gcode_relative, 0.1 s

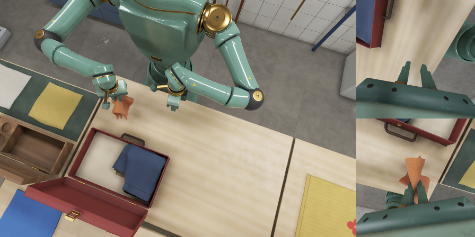R 444 -46 165, 2 0 -100, 53 -84 1, 10. L 377 188 156, 17 0 -99, -97 -17 -17, 28. Base. Camera 683 327 1060, -27 -11 -96, -38 93 0

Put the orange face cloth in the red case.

T1 G91 G1 X2.8 Y-4.7 Z2.7 A-0.3 B-0.5 C3.0 S7.9
